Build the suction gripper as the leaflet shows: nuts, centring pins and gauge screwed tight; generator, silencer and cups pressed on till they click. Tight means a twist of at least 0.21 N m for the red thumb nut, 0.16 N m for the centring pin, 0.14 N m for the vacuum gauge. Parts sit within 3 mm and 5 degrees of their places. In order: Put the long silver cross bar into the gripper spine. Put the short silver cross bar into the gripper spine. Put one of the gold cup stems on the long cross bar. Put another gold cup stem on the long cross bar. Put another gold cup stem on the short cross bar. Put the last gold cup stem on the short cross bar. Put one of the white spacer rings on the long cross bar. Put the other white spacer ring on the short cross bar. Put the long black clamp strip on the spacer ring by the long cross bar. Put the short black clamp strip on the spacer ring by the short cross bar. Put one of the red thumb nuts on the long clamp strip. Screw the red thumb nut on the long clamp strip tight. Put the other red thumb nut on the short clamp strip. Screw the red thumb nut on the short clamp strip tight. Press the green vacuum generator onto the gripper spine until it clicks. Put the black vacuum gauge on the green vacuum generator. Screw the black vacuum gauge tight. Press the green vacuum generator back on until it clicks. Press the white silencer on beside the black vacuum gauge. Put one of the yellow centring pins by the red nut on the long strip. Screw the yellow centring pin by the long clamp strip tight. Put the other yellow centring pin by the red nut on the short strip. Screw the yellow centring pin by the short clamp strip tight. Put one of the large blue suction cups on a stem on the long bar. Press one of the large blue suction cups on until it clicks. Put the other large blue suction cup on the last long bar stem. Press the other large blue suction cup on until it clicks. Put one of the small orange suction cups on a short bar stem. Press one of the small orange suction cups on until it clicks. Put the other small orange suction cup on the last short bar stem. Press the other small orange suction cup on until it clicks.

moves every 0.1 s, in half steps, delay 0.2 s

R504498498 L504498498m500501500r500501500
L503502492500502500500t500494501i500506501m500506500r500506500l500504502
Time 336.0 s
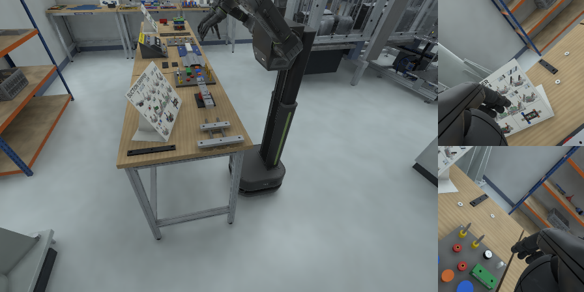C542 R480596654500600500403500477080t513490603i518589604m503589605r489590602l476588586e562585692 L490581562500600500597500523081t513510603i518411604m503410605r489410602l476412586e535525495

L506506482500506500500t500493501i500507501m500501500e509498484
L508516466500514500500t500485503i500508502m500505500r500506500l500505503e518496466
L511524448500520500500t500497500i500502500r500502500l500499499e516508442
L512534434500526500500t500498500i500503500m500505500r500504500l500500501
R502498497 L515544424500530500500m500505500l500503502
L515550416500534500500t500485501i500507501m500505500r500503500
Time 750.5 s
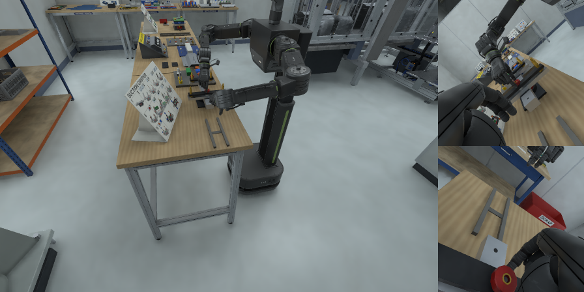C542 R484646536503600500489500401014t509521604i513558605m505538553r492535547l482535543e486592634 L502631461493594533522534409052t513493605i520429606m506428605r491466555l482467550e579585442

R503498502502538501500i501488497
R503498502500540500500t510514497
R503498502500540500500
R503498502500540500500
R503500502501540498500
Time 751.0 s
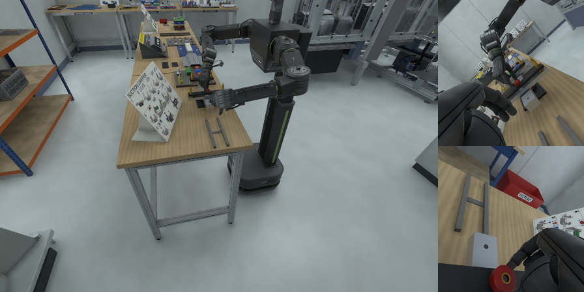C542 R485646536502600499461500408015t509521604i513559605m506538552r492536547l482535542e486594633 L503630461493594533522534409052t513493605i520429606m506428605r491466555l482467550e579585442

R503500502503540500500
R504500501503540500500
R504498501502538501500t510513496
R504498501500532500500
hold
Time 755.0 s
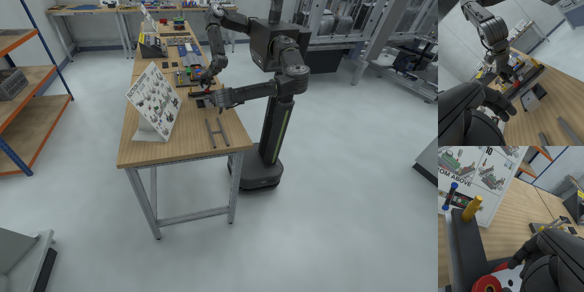C542 R483645542501600500420501560013t507525602i512564605m506536562r492533555l482533550e496557587 L502630462493594533522534409052t513493605i520429606m506428605r491466555l482467550e579585442

Rt515462498
Rt514464498
Rt513465498
Rt512466498
Rt511467498
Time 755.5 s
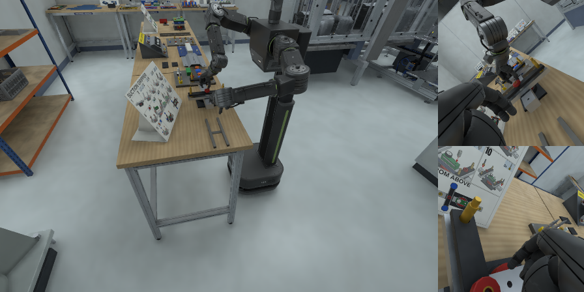C542 R482645542501600499420501559015t507522604i512564605m506536562r492533555l482533550e496557588 L502630462493594533522534408052t513493605i520429606m506428605r491466555l482467550e579585442

Rt509468498
Rt509469498
Rt509470499
Rt509472499
Rt509473500
Rt510475500
Rt510476500
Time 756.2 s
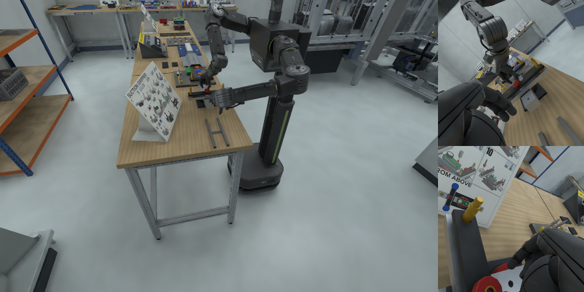C542 R482645541501600499420502559014t505524602i512564605m506536562r492533555l482533550e496557587 L502630462493594533522534409052t513493605i520429606m506428605r491466555l482467550e579585442

Rt511477501
Rt512478501
R508500489t512479502e507498488
R508500489t513479502
Rt513479502
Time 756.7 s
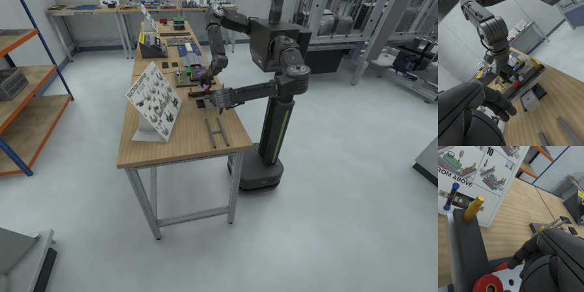C542 R483645541501600499420501559013t506524600i512564605m506536562r492533555l482533550e496557587 L503630462493594533522534409052t513493605i520429606m506428605r491466555l482467550e579585442

Rt514482502
Rt508495500
Rt497506502
Rt494510502
Rt494510502
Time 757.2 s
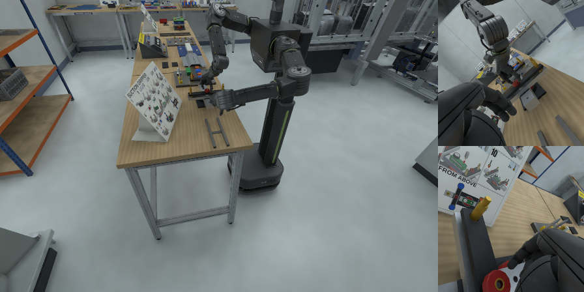C542 R484645538502600500420502559034t519504602i512564605m506536562r492533555l482533550e497556586 L503631460493594533522534409052t513493605i520429606m506428605r491466555l482467550e579585441

Rt496508501
R502498504t497509500
R501500506t498509500
Rt498509499
Rt498510499
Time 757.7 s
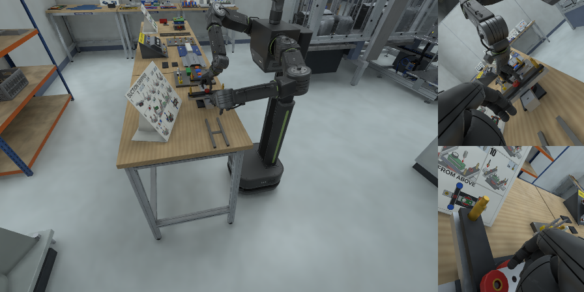C542 R484645539502600499420502560027t513510605i512564605m506536562r492533555l482533550e497556586 L503630461492594533522534409052t513493605i520429606m506428605r491466555l482467550e579585442

Rt498511499
hold
R501500506500490500500t499512499
R500498503499466502500t501511498
R502498501499442502500t503510498
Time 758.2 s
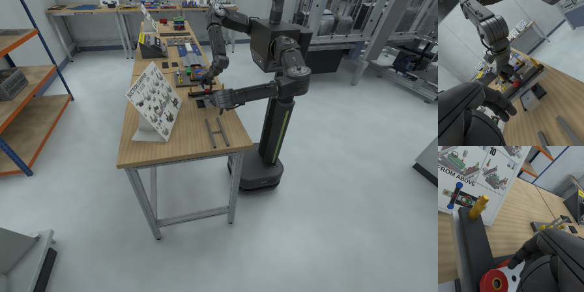C542 R484645539502600499420502559025t510513605i512564605m506536562r492533555l482533550e496556587 L503630461492594533522534409052t513493605i520429606m506428605r491466555l482467550e579585442

R502500504500510500500
R501500506t503508499
hold
Rt503507499
Rt504507499
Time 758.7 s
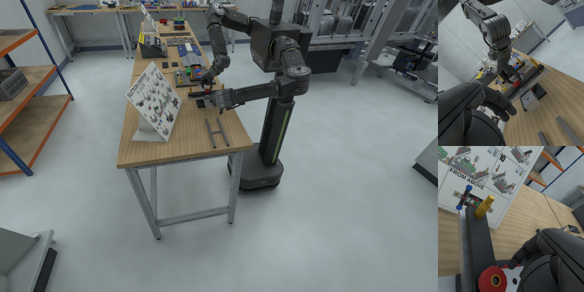C542 R485645539502600499418502557021t510516604i512564605m506536562r492533555l482533550e496557587 L503630461492594533522534409052t513493605i520429606m506428605r491466555l482467550e579585442

R498498503500506500500t505507500e507496490
R498498503500520500500t506506500e513494480
R499498502500536500500t506506500e521492468
R497498500500546500500t507507499e525494464
R497500500500550500500e526496462
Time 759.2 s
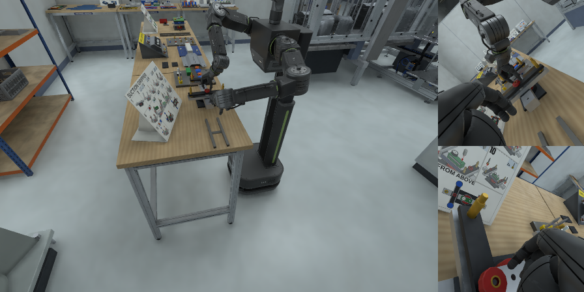C542 R485645540502600499422502563022t510515604i512564605m506536562r492533555l482533550e498556585 L503630461492594533522534409052t513493605i520429606m506428605r491466555l482467550e579585442

R496500499500550500500t509506499e525498464
R496498499500544500500t511506500e522500467
R494498501500528500500t513505500e514502478
R493498500500514500500t515505500
Rt516504500
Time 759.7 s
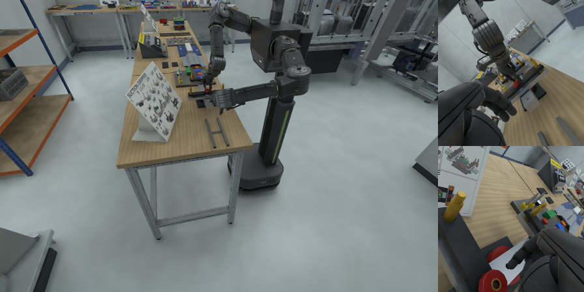C542 R485645540502600499447502585021t506517604i512564605m506536562r492533555l482533550e502555578 L503630461492594533522534409052t513493605i520429606m506428605r491466555l482467550e579585442

Rt518504500
Rt519504500
R493498500t511507500i500495500
R496500499t508506501
R499500502t507506501i500495500
Rt507506501i500494500
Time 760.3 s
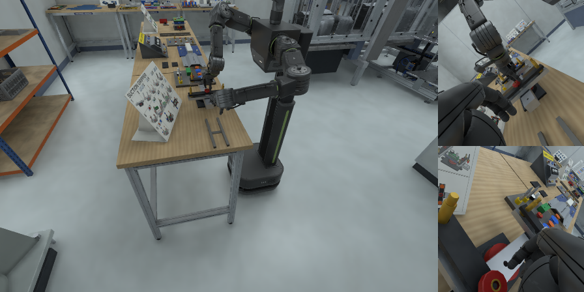C542 R485645540502600499450502586020t506517604i512562605m506536562r492533555l482533550e503555578 L503630461492594533522534409052t513493605i520429606m506428605r491466555l482467550e579585442

R499498504500500500500t508507500i500495500
Rt508508500i500494500
Rt508509500i501494500
R500498503i501494500
Rt507509500i501494500
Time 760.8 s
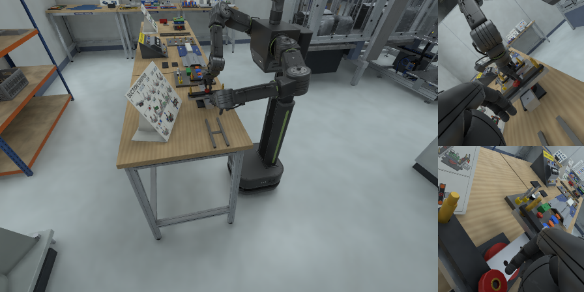C542 R486645540503600499449502586014t505519605i513554606m506536562r492533555l482533550e503554578 L503630461492594533522534409052t513493605i520429606m506428605r491466555l482467550e579585442

Rt507510500i500494500
Rt507511500i501494500
R499500504t507512499i501494499
R499500504t506514499i500498499
R499500504t507514499
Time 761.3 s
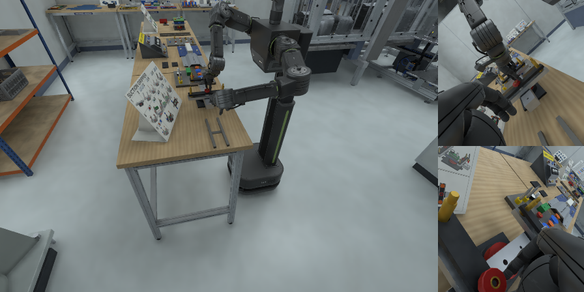C542 R486645539503600499449502586008t506521606i514547606m506536562r492533555l482533550e503554578 L503630461492594533522534409052t513493605i520429606m506428605r491466555l482467550e579585442

R500498503t506514499
Rt507512498i501496499
Rt507516496i502491497m500500499r500501499l500500499
Rt507521494i502485495m500500497r500500497l500500498
R499500504t507522493i502484494l501500498
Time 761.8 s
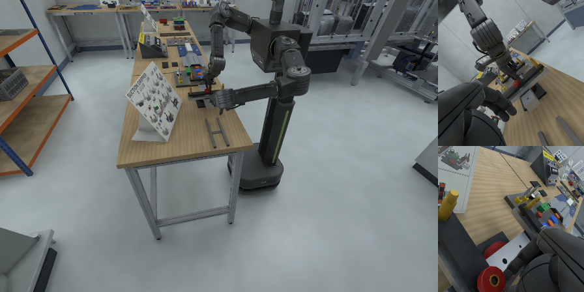C542 R487645539503600499449502586004t507525606i514547606m506536562r492533555l482533550e503554578 L503630461492594533522534409052t513493605i520429606m506428605r491466555l482467550e579585442

R500498503m500500497l501500498
Rm500500497r500500498l501500498
Rt506508497r500500498l500500498
Rm500500497r500500498l500500498
R504498501r500500498l500500498
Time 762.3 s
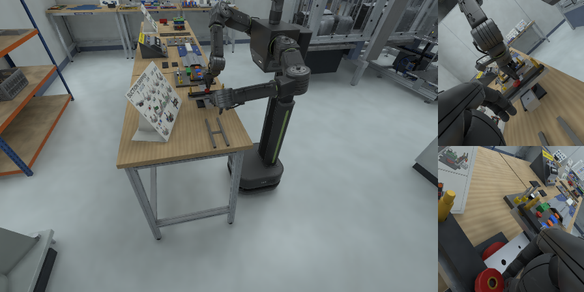C542 R486645540502600499450502586000t508539602i514543605m506537558r492533552l483533547e503554578 L502630461493594533522534409052t513493605i520429606m506428605r491466555l482467550e579585442

Rm500500497r500500498
R502500501r500500498l500501498
hold
Rm500501499r499501499
R503498502m500501499l500501499
hold
Rr500501499
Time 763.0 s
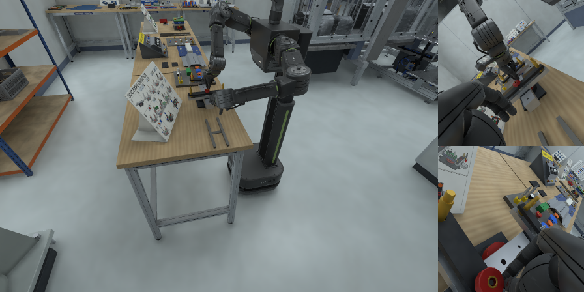C542 R487645540502600499450502586000t508539602i514543605m506538553r491534548l482534543e503554578 L503630461493594533522534409052t513493605i520429606m506428605r491466555l482467550e579585442

Rl500501499
Rr500501499
Rr500501499
hold
Rr500501500
R500496503t505507498i502489495
R504490505t505500500i501496498m500499503r500500501l500500501
R502478507500498500500t505490502i499507500m500500505r500499505l501498505
R502462507500496500500t504486502i498512500m500498507r500498507l501498507
R502450507500488503500m500499506r500499506e512460511
R503440502500474503500t501492501m500500504r500499504e516452515
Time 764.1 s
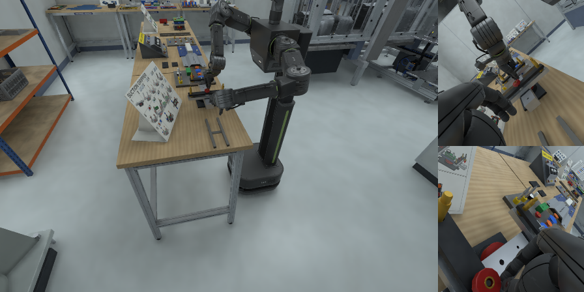C542 R487643541502600499449502586000t511534603i514545605m506537557r492535550l482534545e503551580 L503630461493594533522534409052t513493605i520429606m506428605r491466555l482467550e579585442

R503440500501464506500m500500502r500500502e514456518
R502454497500458503500m500501501l500500501e502472524
R500472497500458503500e491488526
R498486499500460500500e484500525
R498492499500460500500e481506526
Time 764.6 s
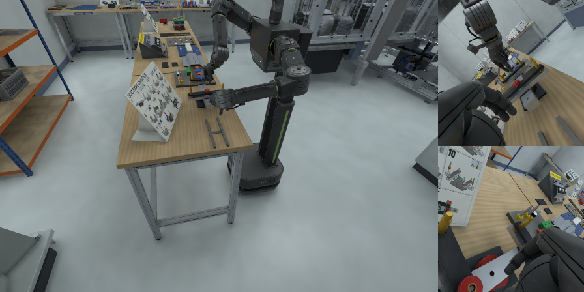C542 R487632540500600500432500573009t513523605i513555605m506536562r492534555l483533550e505543584 L503630461492594533522534409052t513493605i520429606m506428605r491466555l482467550e579585442

R500494500500462500500e478508529
R500494500500460500500e477510530
R500494500499462502500e477512530
R499494502499460502500e478512533
R499496502500462500500e476516535
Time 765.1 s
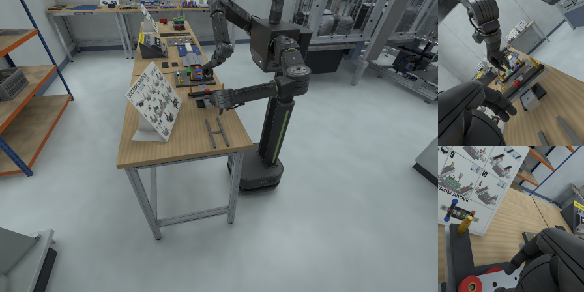C542 R486630540500600500413500550010t513523605i513555605m506537562r492534555l483533550e500544591 L503630461493594533522534409052t513493605i520429606m506428605r491466555l482467550e579585442

R499496502500460500500
R498496499500462500500e496494522
R500498500500460500500e505480516
R500498500500460500500e505480516
R500496503500460500500e499486522
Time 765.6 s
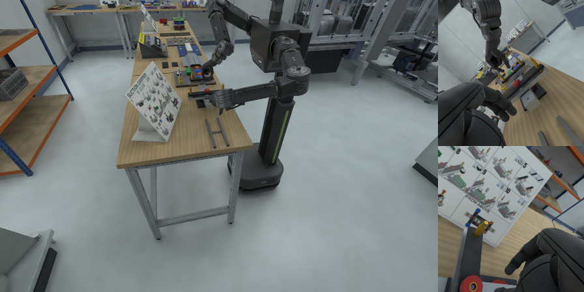C542 R486629539500600500403500522010t513523605i513555605m506537562r492534555l483533550e498544597 L502630461493594533522534409052t513493605i520429606m506428605r491466555l482467550e579585442

R498498503500462500500e490498530
R499498502498462499500e485508534
R499498502498462499500
R502498501500460500500
R502498501500460500500e480520540
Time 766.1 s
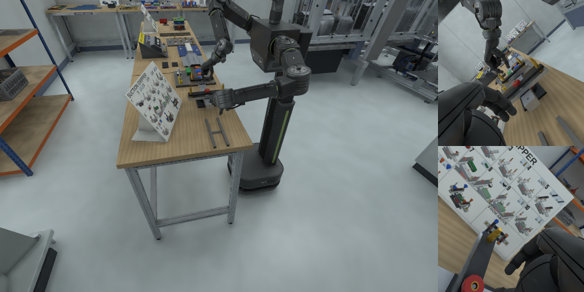C542 R485629539500600500400500493010t513523605i513555605m506537562r492534555l483533550e496543603 L503630461493594533522534409052t513493605i520429606m506428605r491466555l482467550e579585442

R502500501500460500500e474532545
R500500500498462499500e470542550
R499498502498462499500e474538548
R499498502497462500500
R502500501499460502500
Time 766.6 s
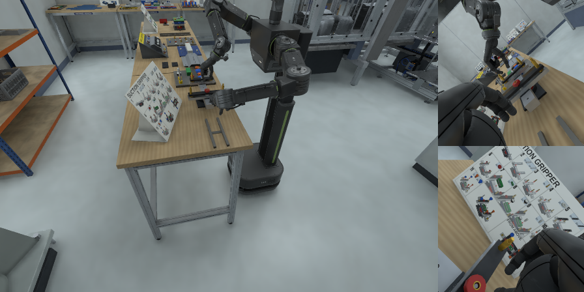C542 R485629538500600500407500464010t513523605i513555605m506537562r492534555l483533550e492548613 L503630461492594533522534409052t513493605i520429606m506428605r491466555l482467550e579585442

R503500500500460500500
R503500500500462500500
R502498501500462500500
R500500503498462499500
R502500501498460499500
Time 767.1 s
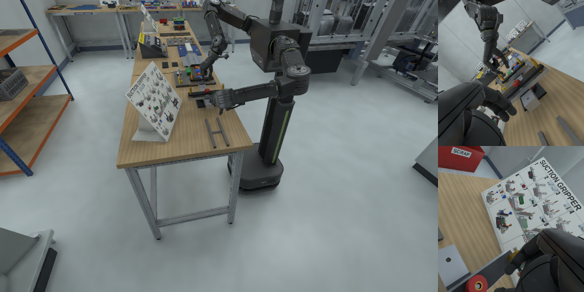C542 R485629538500600500421500439010t513523605i513555605m506537562r492534555l483533550e490551620 L503630461492594533522534409052t513493605i520429606m506428605r491466555l482467550e579585442

R502500501500460500500e501500518
R502500501499460502500e502496514
R500500500499462502500
R500500500498462499500
R502502501501462498500
